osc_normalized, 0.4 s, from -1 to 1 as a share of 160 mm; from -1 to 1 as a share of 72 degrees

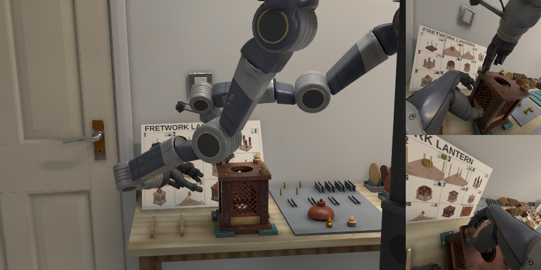R 540 52 187, 0 0 -100, 35 -94 0, 18, tips 15 29 124, 25 63 125, 6 62 125, -10 43 56, -22 42 51. L 502 165 144, -35 -80 -49, -84 51 -22, 51, tips 15 -14 125, 24 -80 126, 6 -80 126, -10 -40 66, -21 -39 59. Base. Camera -661 887 581, 82 -53 -21, -54 -84 -3

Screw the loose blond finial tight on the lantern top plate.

[0.003, -0.004, -0.001, 0.005, 0.003, 0.317, 0.45, 0.000, -0.080, 0.014, 0.008, 0.063, 0.008, 0.000, 0.055, 0.008, 0.000, 0.000, 0.000, 0.000, 0.000, 0.000, 0.000, 0.000, 0.000, 0.000, 0.000, 0.000, -0.07, 0.000, 0.000, 0.000, 0.000, 0.000, 0.000, 0.000, 0.000, 0.000, 0.000, 0.000, 0.000, 0.000, 0.000, 0.000, 0.000, 0.000, 0.000]
